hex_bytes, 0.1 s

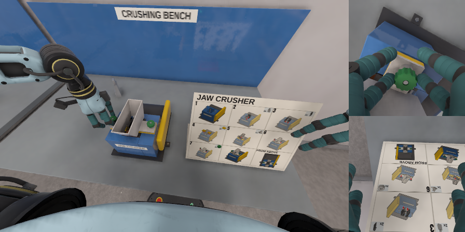R 387 270 124, 0 100 0, -100 0 9, 112, tips 19 -66 131, 19 66 131, -19 66 131, -19 -66 131. L -253 358 256, 0 100 0, -34 0 94, 22, tips 19 19 131, 19 -19 131, -19 -22 132, -19 20 132. Camera 541, 0 79 61, 100 0 0

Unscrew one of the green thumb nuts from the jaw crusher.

8008008008008008000008008008008008008008008008008008008007F57FF8008058007E2CE880080080080080080080080F7FD800800800
